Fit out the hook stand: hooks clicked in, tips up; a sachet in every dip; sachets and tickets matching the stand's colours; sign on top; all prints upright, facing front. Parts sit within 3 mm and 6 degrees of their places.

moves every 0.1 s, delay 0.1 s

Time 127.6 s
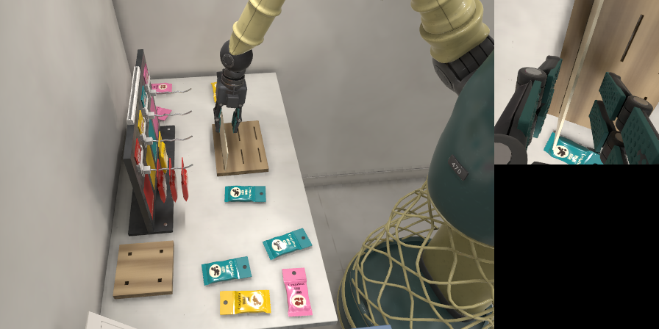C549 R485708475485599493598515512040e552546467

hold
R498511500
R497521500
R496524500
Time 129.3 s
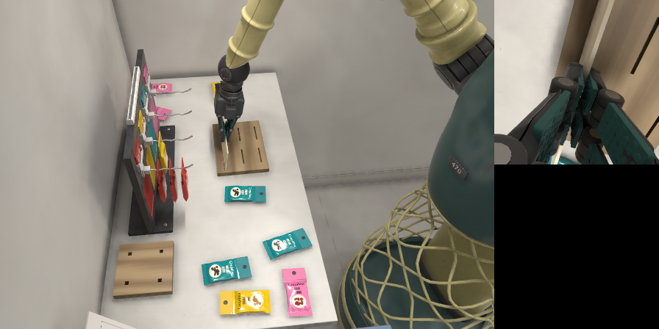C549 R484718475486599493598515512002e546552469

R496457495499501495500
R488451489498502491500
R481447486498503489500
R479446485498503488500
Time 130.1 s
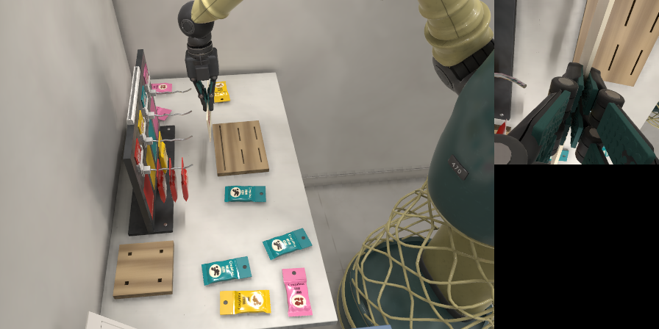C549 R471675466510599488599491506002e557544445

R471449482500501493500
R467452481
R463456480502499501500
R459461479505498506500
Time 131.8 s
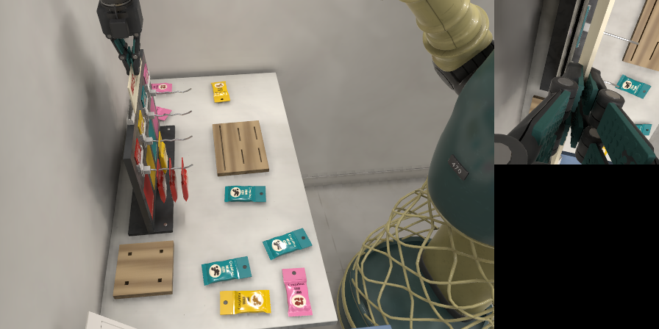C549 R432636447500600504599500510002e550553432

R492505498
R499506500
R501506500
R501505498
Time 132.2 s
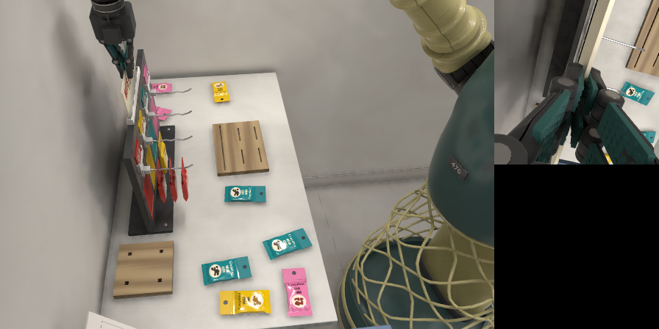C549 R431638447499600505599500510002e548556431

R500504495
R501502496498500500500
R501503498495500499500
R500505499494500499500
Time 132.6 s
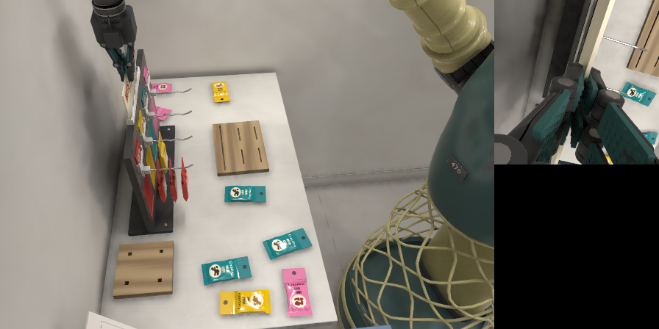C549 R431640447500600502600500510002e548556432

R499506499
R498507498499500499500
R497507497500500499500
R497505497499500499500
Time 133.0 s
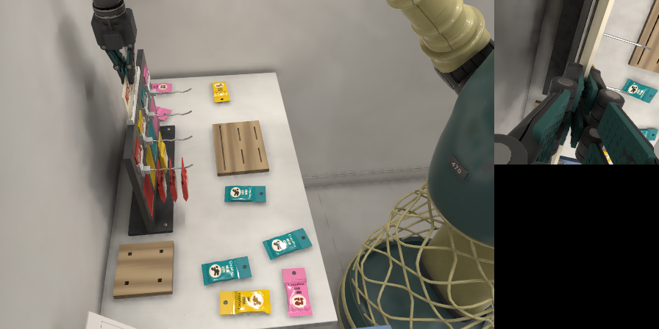C549 R430643447502600501599498510002e545558433

hold
hold
hold
R500500499500500500500
hold
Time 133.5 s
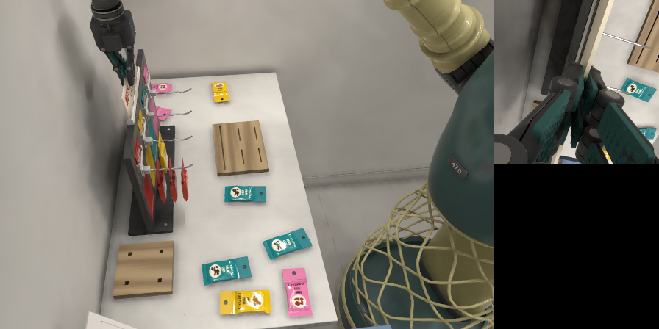C549 R430643447503600501599497510002e545558434

hold
hold
R500500499500500500500
hold
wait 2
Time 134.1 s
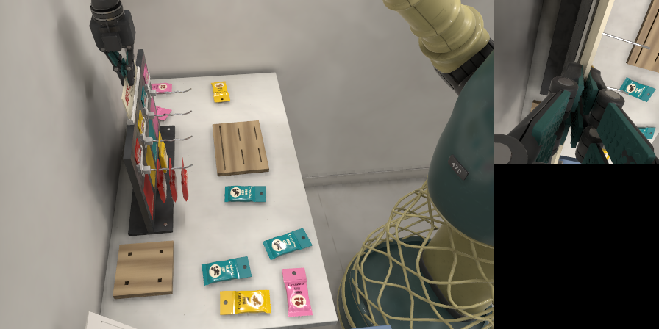C549 R430644447503600501599497510002e544558434

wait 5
R500500500500500500528
hold
hold
hold
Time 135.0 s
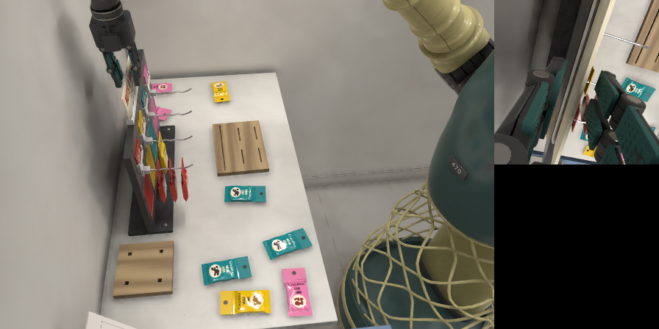C549 R430644447504600501599496510034e544558434

R500492499500500501500
R499479498500500502500
R501471492499500506540
R506475481499498514500
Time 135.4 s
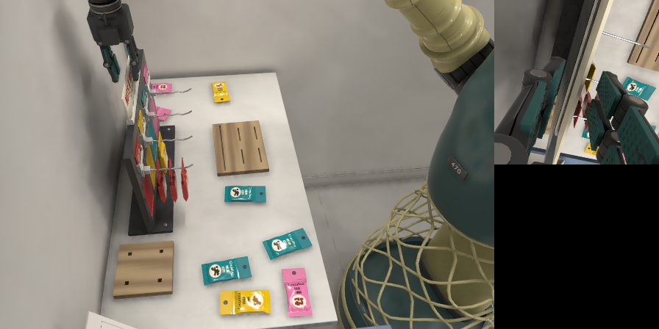C549 R430635445496600500599504511048e548555434

R510487470498497521500
R512500463498497527500
R513510462498497529500
R513514464498497528500e545477481
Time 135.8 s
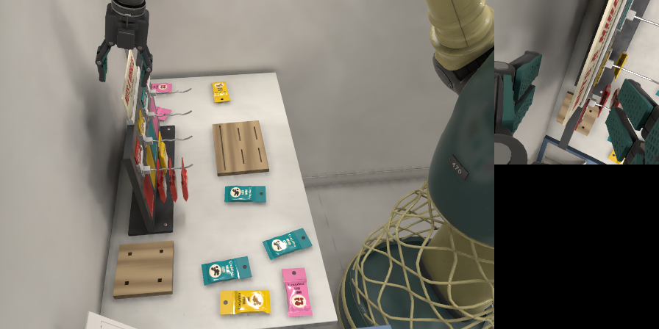C549 R435636430458591496590542515074e568542425

R512513466498497527500e536481492
R511512468498497526500
R511511469498497524500
R511512471499497523500
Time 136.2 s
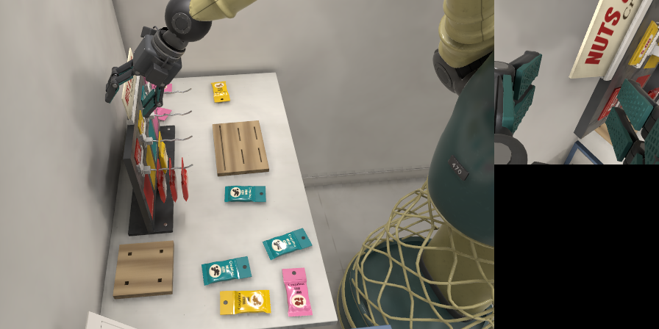C549 R439641416428569492567572517074e579534428

R512513470499496523500e488493550
R513513467499495523500e480501543
R517516462499493523500e473509529
R522523456501491524500
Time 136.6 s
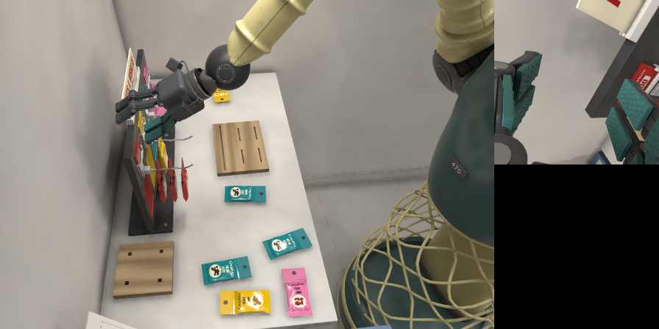C549 R446648401410541485537590521074e572534443

R526529453503488521500
R529534453506486516500
R532536457509484509500
R534539461512483503500e489516474
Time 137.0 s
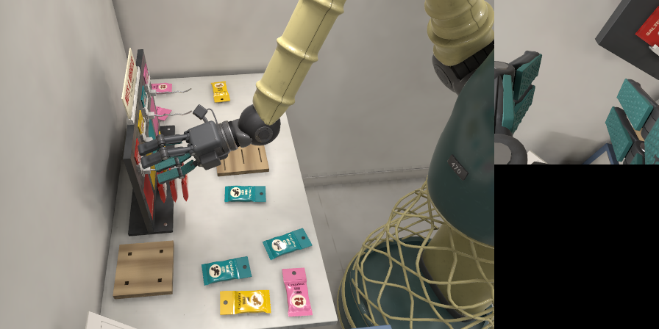C549 R457660384408525471514593534074e561543436

R535542465514482496500e496511476
R534543468517482490500
R534542473519483486500
R533541478520484483500
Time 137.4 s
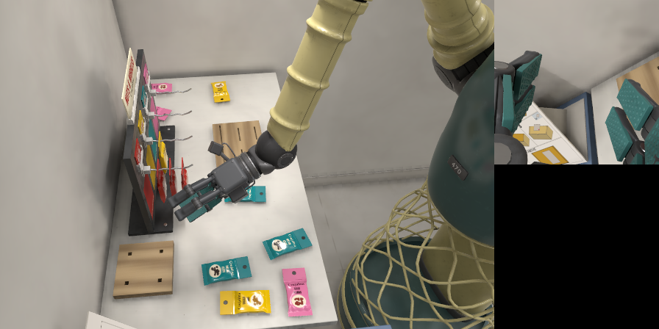C549 R472679370421544457512580559074e562546426

R532539481521485481500
R531538483521486480500
R530536485521486480500
R530536486521486479500
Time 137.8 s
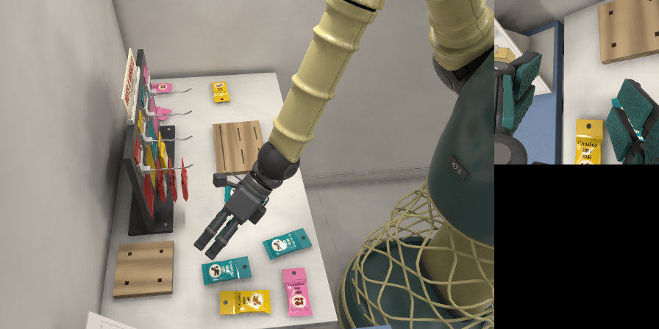C549 R486695362447575461516554583074e563547420

R529536485521486479500
R530536485521486479500
R529535486521487480500e484524480
R528533486520487481500e481529479
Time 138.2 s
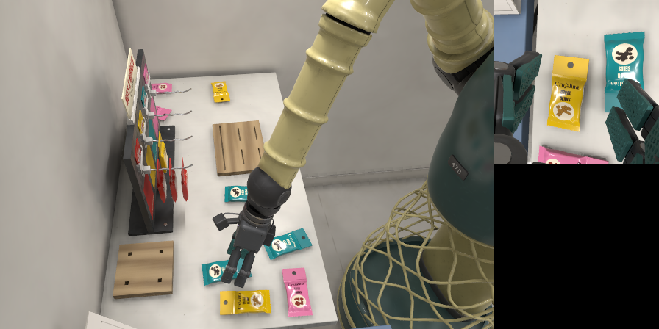C549 R499711356479596481509522597074e559555412

R524529488518489483500e483529480
R518522491513492487500
R511513495508495492500
R505505498
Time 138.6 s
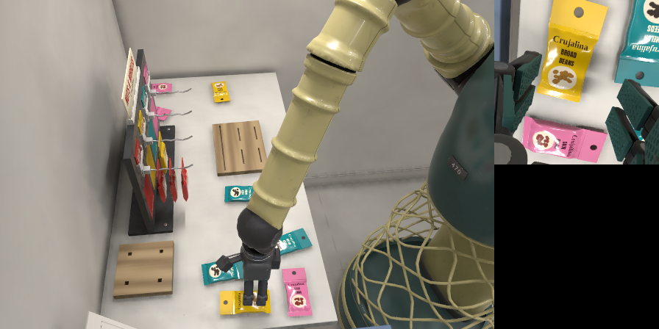C549 R507721352500600500497500600074e553565405

hold
hold
R499502499
R494511493500499500500
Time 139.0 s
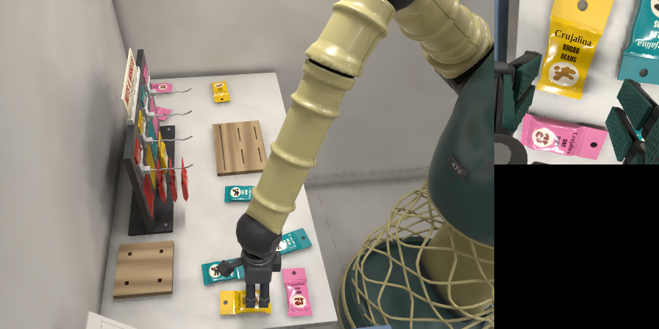C549 R507721352500600500497500600074e553565404

R489522487
R491528490500499500500
R497527496500499500471
R500515500
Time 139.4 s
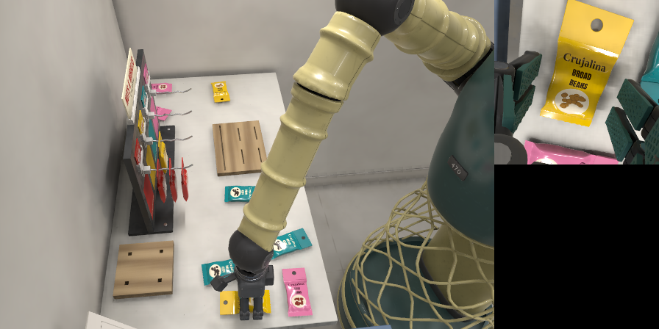C549 R504733348501600500496500600060e548575400

hold
hold
hold
hold
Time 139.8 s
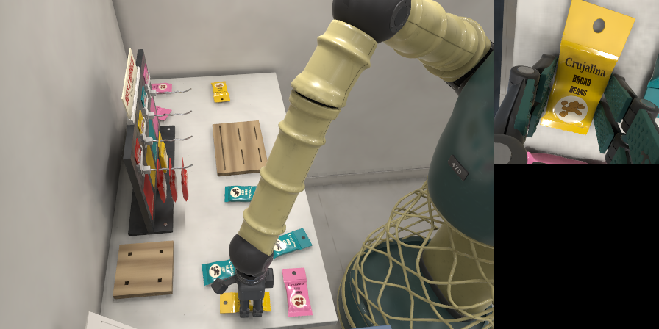C549 R504733348500600500496500600047e548576399

hold
R500485503499500501500
R501471508496499503500
R503470523487496509500
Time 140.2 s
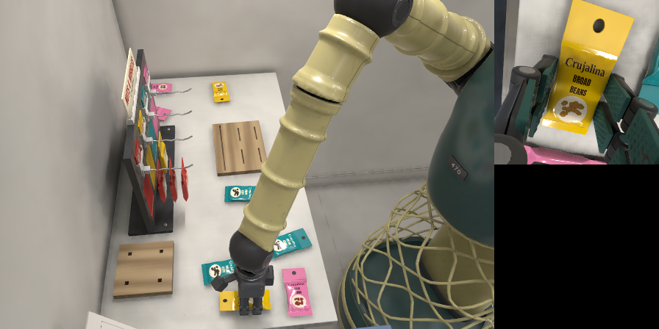C549 R503727349498600497495503600046e550570403

R504478538479493514500
R504483546475492516500
R504485547474492517500
R504486548475493519500e480493576
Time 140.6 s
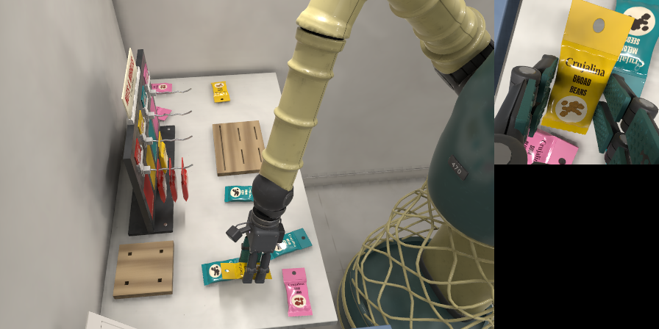C549 R505717370475587458477537590047e546557432

R501485551478494520500e481501570
R495485555482497523500e485505555
R489486559486501526500e488508539
R482488559492505527500e490510518
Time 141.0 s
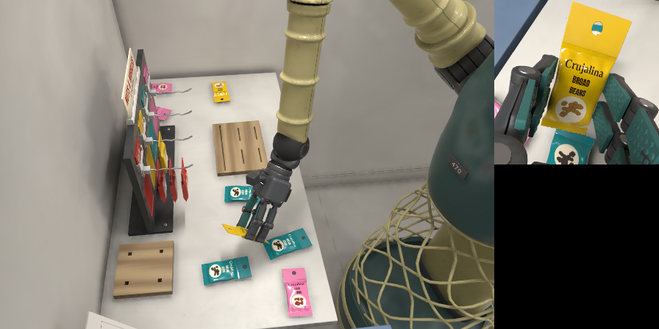C549 R502711395449560438459546579046e540558457

R476489558498509527500
R472490556503514527500
R469492555506517527500
R467493552508519526500
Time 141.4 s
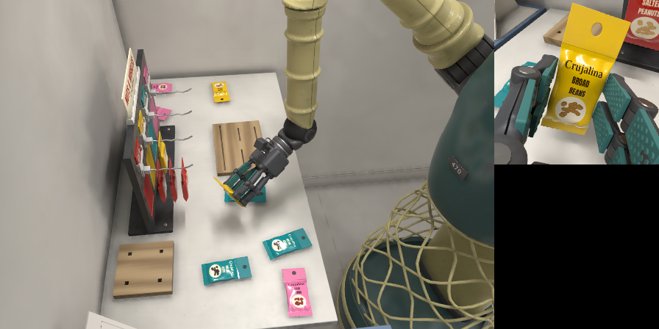C549 R490706419419536454461526589046e536564455

R467493550509520525500
R468493549509520525500
R470493547508520524500
R476495537506516519500
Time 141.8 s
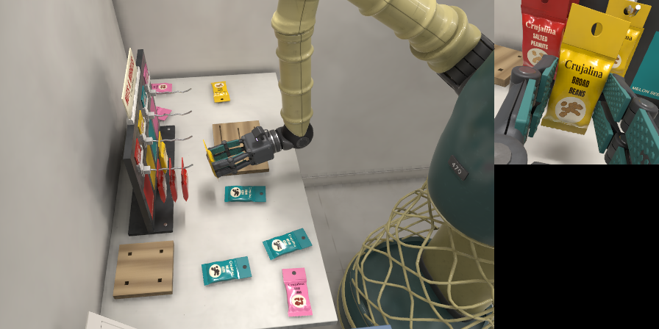C549 R479703438403512479480506598047e528576451

R483496526505511513500
R491498513503507507500
R497500504501503503500
hold
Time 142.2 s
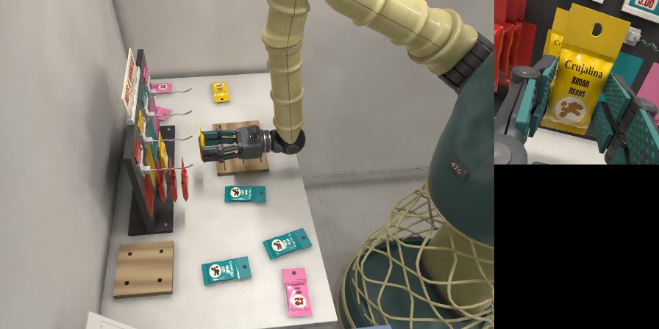C549 R474702445401501490490500599046e524581451

hold
hold
hold
R500494489500500502500
R500490482499500504500
